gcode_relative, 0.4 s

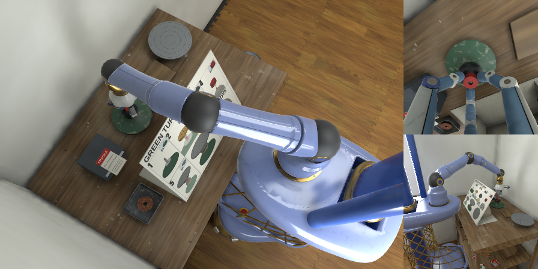R 639 93 89, 0 0 -100, -86 -52 0, 29, tips 0 -23 146, 19 11 146, -20 10 147. Base. Camera 228 406 1231, 12 -29 -95, -88 -48 4

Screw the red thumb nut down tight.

G91 G1 X0.1 Y0.1 Z0.6 A0.0 B0.0 C13.8 S34.0
M100 (thumb) 0.0 -2.8 0.1
M100 (index) 1.5 0.3 1.0
M100 (middle) -0.2 1.8 0.0
